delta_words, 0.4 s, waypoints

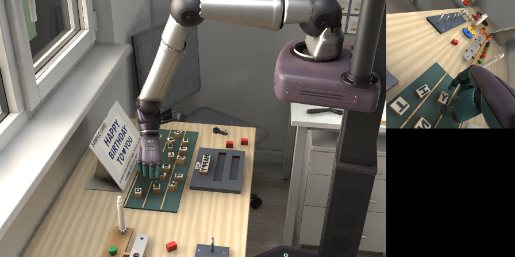R -115 935 1260, 0 100 0, 7 0 -100, 19, tips 15 23 124, 15 70 126, 6 44 74, -10 41 66, -21 39 59. Base. Camera 986, 0 51 86, 100 0 0

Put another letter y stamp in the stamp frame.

R left 1 down 25 near 2 tipaway 0 close 1t500500500i500500500m500500500r500500500l500500500 B500500500
